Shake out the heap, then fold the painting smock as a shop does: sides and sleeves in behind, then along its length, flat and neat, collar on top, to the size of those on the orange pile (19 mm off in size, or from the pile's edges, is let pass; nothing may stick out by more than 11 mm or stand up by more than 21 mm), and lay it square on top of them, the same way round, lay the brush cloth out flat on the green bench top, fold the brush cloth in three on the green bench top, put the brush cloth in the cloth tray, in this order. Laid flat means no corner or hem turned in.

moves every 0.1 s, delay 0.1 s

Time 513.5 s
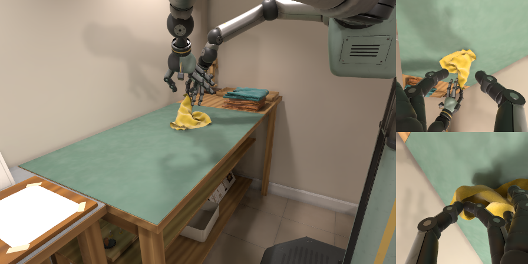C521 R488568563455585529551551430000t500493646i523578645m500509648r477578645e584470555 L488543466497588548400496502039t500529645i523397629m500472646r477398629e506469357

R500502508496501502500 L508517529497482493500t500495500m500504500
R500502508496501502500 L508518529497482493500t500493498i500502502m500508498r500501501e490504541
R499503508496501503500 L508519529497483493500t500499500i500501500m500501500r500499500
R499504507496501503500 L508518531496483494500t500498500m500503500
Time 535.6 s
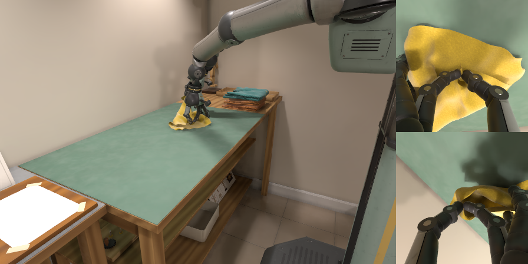C521 R485574571448584516542541420000t500493646i523578645m500509648r477578645e589477560 L493592523490599511426500433000t500508645i523418643m500491647r477414642e530493452

Lr500504502
Lr500504502
Lr500504502
hold
Lr500503501
hold
L502498497r500502501
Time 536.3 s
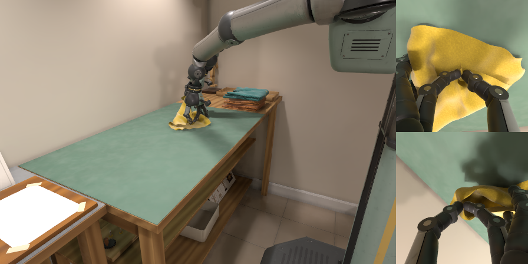C521 R485574571448584516542541420000t500493646i523578645m500509648r477578645e589477560 L493592523490599511426500433000t500508645i523422645m500491647r477419644e530493452

L502495497
L502492496
L501491496r500501500
L500491496
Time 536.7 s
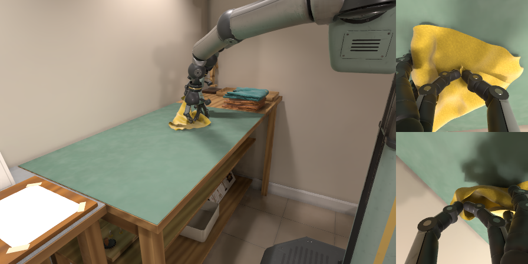C521 R485574571448584515543541419000t500493646i523578645m500509648r477578645e589477560 L493590523490599511426500433000t500508645i523422645m500491647r477422645e528492451

L501491497
L501489497500501500500
L500487495501504500500
L498486493501506500500
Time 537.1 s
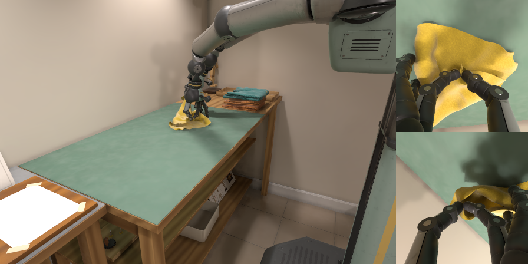C521 R485574571448584516543541420000t500493646i523578645m500509648r477578645e589477560 L493586523490599511425500433000t500508645i523422645m500491647r477423645e526489450

L497485492501506500500
L498485493501506499500
L499485493501506500500
L499485493500506500500
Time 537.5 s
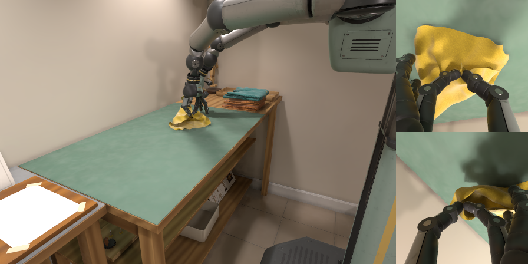C521 R485574571448584516543541420000t500493646i523578645m500509648r477578645e589477560 L491580520491599513420501440000t500508645i523422645m500491647r477423645e520484444

L498485493500506500500
L499489495501505500500
L501495496
Rt500532479
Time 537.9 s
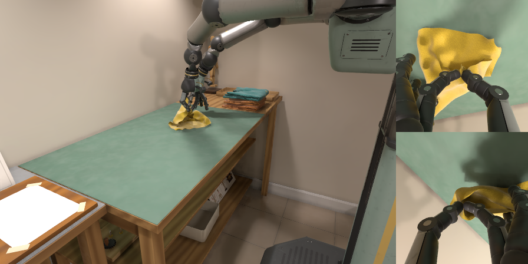C521 R485574571448584515543541419000t500493646i523578645m500509648r477578645e589477560 L491575519492599515415501448000t500508645i523422645m500491647r477423645e517480440

hold
hold
hold
R506488493495505501500 L500489493501506501500
R511478487491510502500 L499478488502512502500
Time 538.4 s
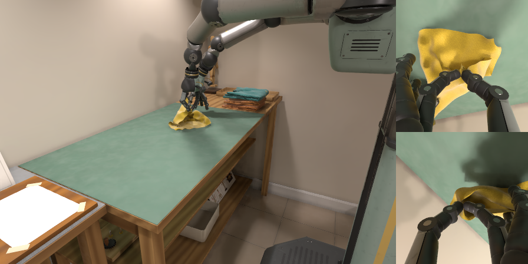C521 R485574571448584515543541419000t500493646i523578645m500509648r477578645e589477560 L491574519492599515415501448000t500508645i523422645m500491647r477423645e516480440

R513474484490512502500 L499473485503515502500
R512477483489512501500 L501475485503515502500
R510476484489512502500 L500476486503515502500
R510477484489511502500 L500476486503514502500
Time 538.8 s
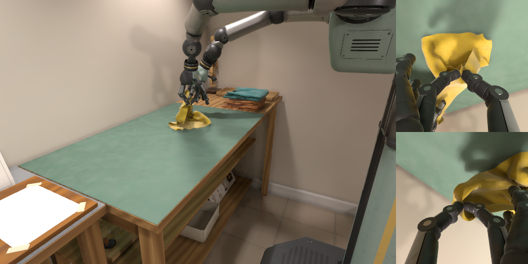C521 R489564565448584511527529408000t500493646i523578645m500509648r477578645e596473564 L490564513492598520406500467000t500508645i523422645m500491647r477423645e510473429

R512477484490511501500 L502475485502512503500
R514475484492511501500 L503475484502511505500
R516473483493510501500 L504474484502510506500e496480480
R516474483493510501500e510488504 L504473483501510506500
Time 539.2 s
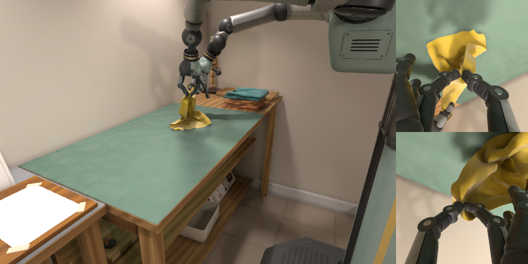C521 R494554558447584508510516402000t500493646i523578645m500509648r477578645e603470568 L491554508491596525401495486000t500508645i523422645m500491647r477423645e505465417

R515474483493510501500 L504474484501510505500
R515475482492510501500 L504475485501510505500
R516476482492510501500 L503476485501510505500
R516476483493510501500 L503475485502510505500
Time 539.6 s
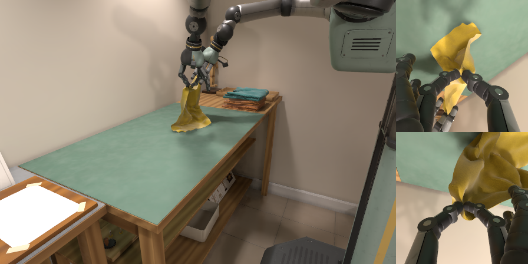C521 R501543551446584507494504400000t500493646i523578645m500509648r477578645e608465570 L492542501487595529401486501000t500508645i523422645m500491647r477423645e504456408

R515475484493510501500 L503474485502510506500
R514474483493510501500 L504474485501510506500
R514474483494509501500 L505474486501508506500
R514475483495508501500e504487498 L506474487501506506500
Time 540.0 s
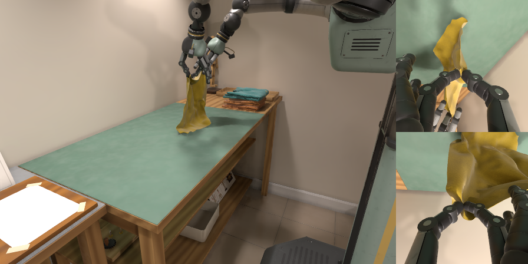C521 R508532544446584506479493403000t500493646i523578645m500509648r477578645e613461571 L493531495484593534404477515000t500508645i523422645m500491647r477423645e504450398

R515475483496507501500 L507475487501505506500
R516474483496506501500 L508475487500505506500
R516474483496507501500 L509475488500505506500
R516475485496507501500 L508476488501505506500
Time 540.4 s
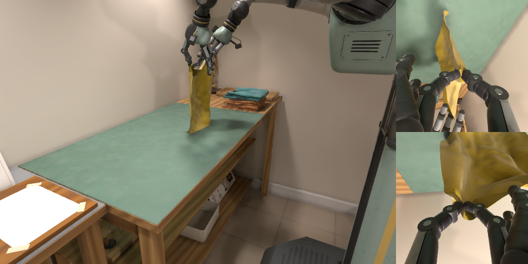C521 R513522538445583507469487406000t500493646i523578645m500509648r477578645e616456571 L495522490479591536407469522000t500508645i523422645m500491647r477423645e506445390

R515473485496507501500 L507475488501505506500e506486486
R515473484496507501500 L507475488501505506500
R515474484496507501500e504482495 L508475488501505506500
R514477486496506501500e506477493 L507476487500504505500
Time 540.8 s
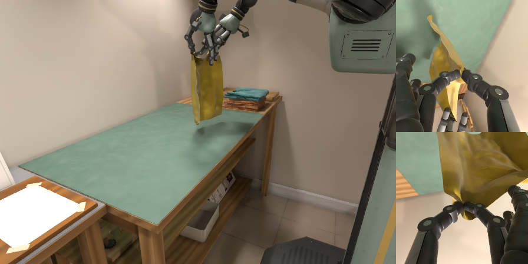C521 R519511531444582507460480411000t500493646i523578645m500509648r477578645e618450570 L498511485473588539413460529000t500508645i523422645m500491647r477423645e508439383

R509485491497504500500 L505484492500503503500
R504494496
hold
hold
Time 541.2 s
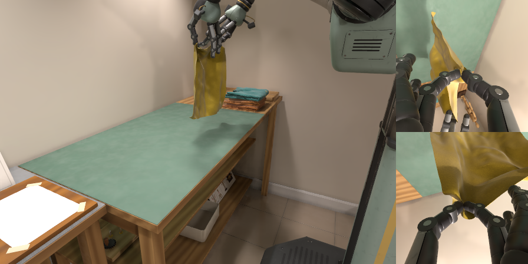C521 R524503526444582508453476415000t500493646i523578645m500509648r477578645e620444568 L501503481470586542417455533000t500508645i523422645m500491647r477423645e510436379

hold
hold
L502498499
R502499499 L502498500
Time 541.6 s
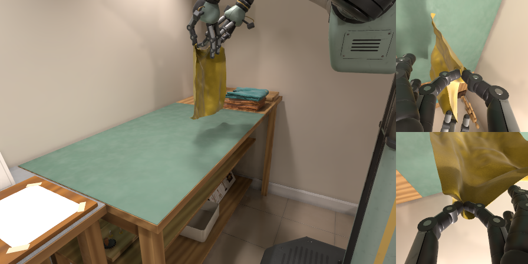C521 R524503526444582507453476415000t500493646i523578645m500509648r477578645e620444568 L500503481470586541417455533000t500508645i523422645m500491647r477423645e510436379

hold
hold
hold
hold
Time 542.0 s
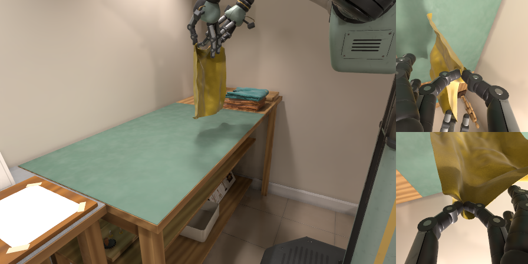C521 R524503526444582507453476415000t500493646i523578645m500509648r477578645e620444568 L501503482470586541417455533000t500508645i523422645m500491647r477423645e510436380

hold
hold
hold
R501499499
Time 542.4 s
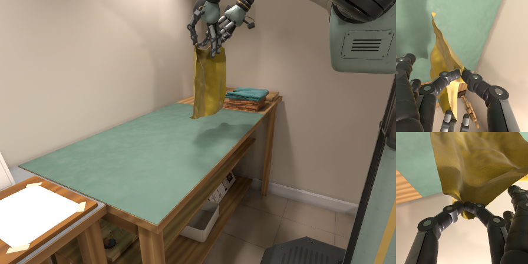C521 R524503526444582507453476415000t500493646i523578645m500509648r477578645e620444568 L501503482470586541417455533000t500508645i523422645m500491647r477423645e510436380

hold
hold
hold
hold
